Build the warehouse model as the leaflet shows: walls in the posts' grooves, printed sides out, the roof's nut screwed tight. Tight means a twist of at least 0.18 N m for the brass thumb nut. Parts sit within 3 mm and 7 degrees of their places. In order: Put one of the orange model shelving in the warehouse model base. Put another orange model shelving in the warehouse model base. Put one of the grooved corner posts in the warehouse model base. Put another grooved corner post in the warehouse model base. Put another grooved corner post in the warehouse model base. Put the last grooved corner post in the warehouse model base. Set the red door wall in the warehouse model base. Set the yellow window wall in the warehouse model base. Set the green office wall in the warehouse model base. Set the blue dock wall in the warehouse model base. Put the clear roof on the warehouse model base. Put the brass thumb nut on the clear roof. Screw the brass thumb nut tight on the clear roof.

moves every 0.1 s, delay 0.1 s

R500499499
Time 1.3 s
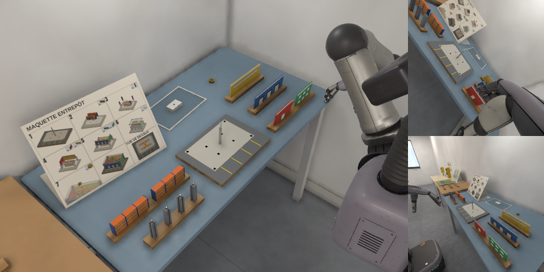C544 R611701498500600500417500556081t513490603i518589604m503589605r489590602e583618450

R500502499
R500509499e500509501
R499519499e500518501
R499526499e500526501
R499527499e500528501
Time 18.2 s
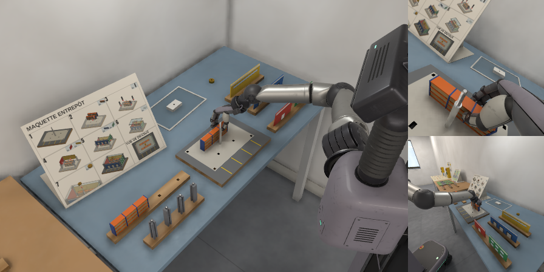C544 R514751524478592467422504563016t513524605i518553605m503554605r489553602e609693497

R500495499t500497500i500503500m500503500r500504500
R500491499t500496500i500504500m500504500r500504500
R500481499t500492500i500508500m500508500r500509500
R500469499
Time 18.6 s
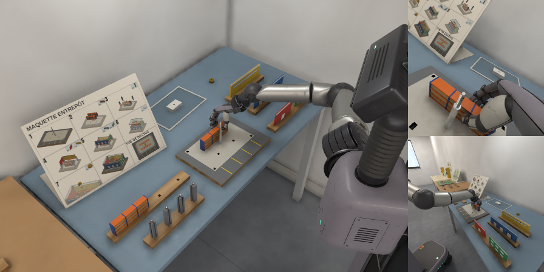C544 R514748524478592467422504563027t512519605i518559605m503559605r489559602e610693497

R500452499
R500440499
R497434496
R492436492
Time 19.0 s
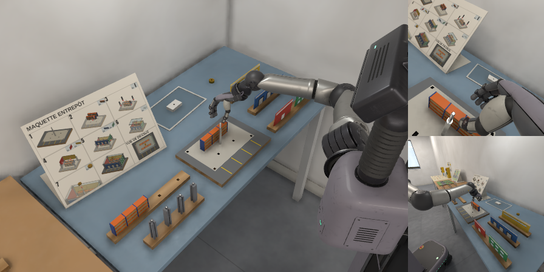C544 R514733524478592467422504563036t512515605i518563605m503563605r489564602e612693496

R482449478
R472465464501501500500
R465484452
R462496446502501500500
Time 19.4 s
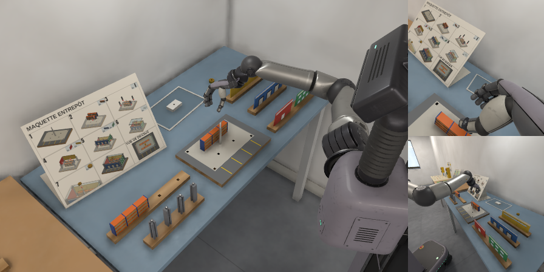C544 R508718517478592468423503563036t512515605i518563605m503563605r489564602e609690498

R460505443
R460510443501500499500
R459513443
R460515443501500500500
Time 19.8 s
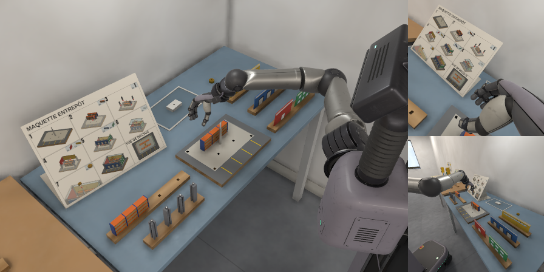C544 R494719499478593469423503564036t512515605i518563605m503563605r489564602e600682500

R460515444
R461515444501501500500
R461514444501501500500
R460513444
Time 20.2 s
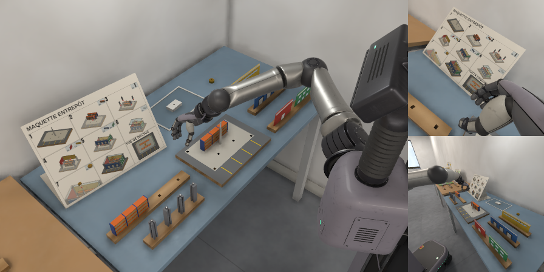C544 R479725478478593471423503564036t512515605i518563605m503563605r489564602e578669498

R459513444501501500500
R459513444
R459514444
R459515444501500501500
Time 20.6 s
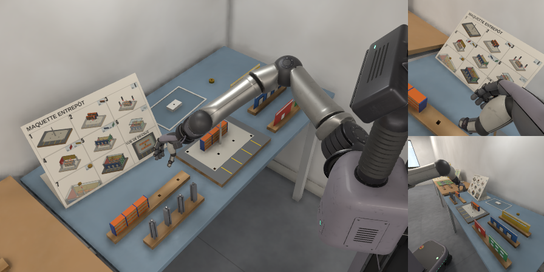C544 R467729463479593472424502565036t512515605i518563605m503563605r489564602e562664491

R459515444502500501500
R459516445
R463516451501501500500
R469517459501501500500
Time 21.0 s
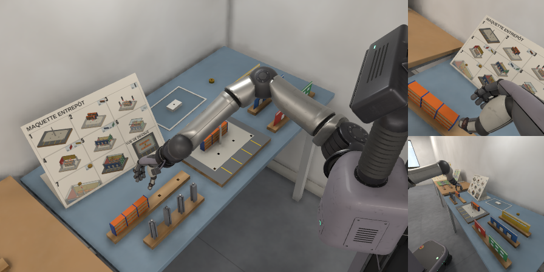C544 R452735443479594473424501565036t512515605i518563605m503563605r489564602e540665474

R481518472
R490518483
R497513492
hold
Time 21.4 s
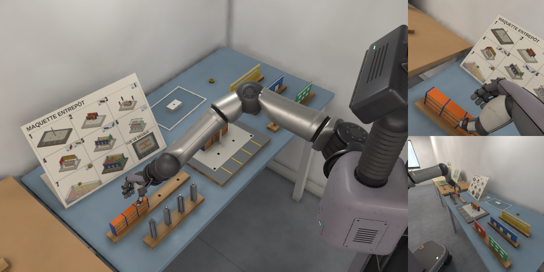C544 R446741436479594474424501566036t512515605i518563605m503563605r489564602e534668467

hold
hold
hold
R501505500
R501511499
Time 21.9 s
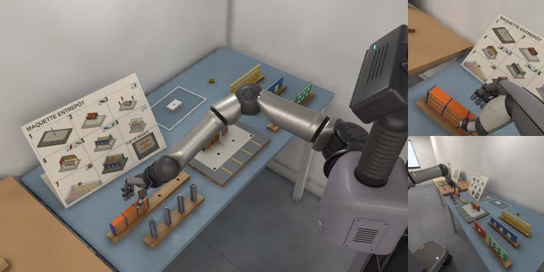C544 R446742435478594474424501565036t512515605i518563605m503563605r489564602e533669466

R501517499e497514499
R501519499e498513499
R501517499e498513499
R501514499e498509498
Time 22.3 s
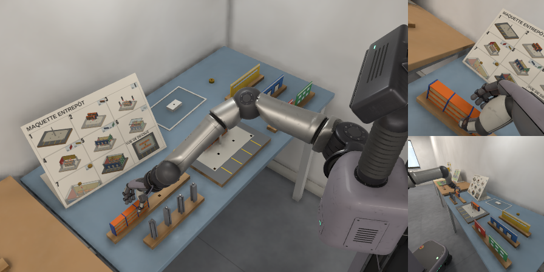C544 R446748435478594474424501565036t512515605i518563605m503563605r489564602e533673466

hold
hold
hold
hold
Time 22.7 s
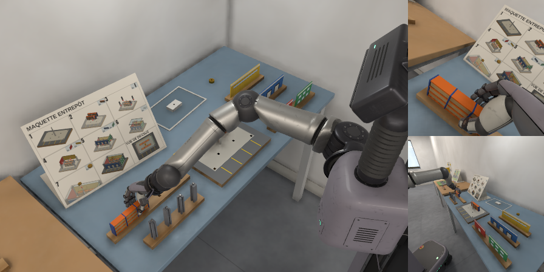C544 R446751435478594474424501566036t512515605i518563605m503563605r489564602e532675465

Rt500507500i500495500m500496501r500495500
Rt500508500
Rt500507500i500495500m500495500r500495500
Rt500506500i500494500m500494500r500494500
Rt500505500i500495500m500494500r500495500
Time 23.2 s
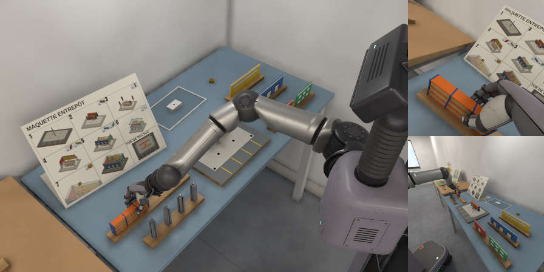C544 R446751435478594474424501566023t512522605i518558605m503559606r489559602e532675465

Rt500506500i500494500m500494500r500494500
Rt500501500i500499500m500494500r500494500
Rt501508498i500496499m500498499
Rt501515495i499493498m500498498r500497499
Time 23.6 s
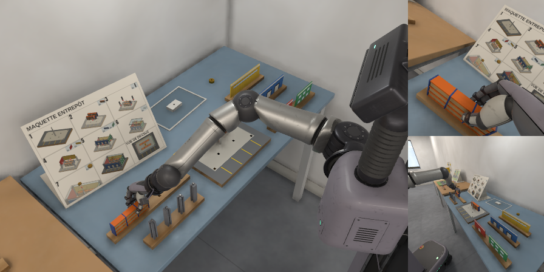C544 R446750435478594474424501565017t512523606i518554606m503553606r489553603e532675465

Rt502521493i499491497m501497498r501496499
Rt502519493m501495498
R500493499r501495498
R501487500m500495498
R504477503
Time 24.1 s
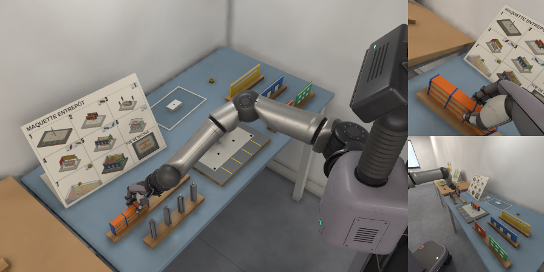C544 R446750435478594474424501565015t513526605i517553605m504554605r490553603e532675465

R510471509
R521469523500500501500r500497499
R532472534
R541475543499499501500t499517494i500489496
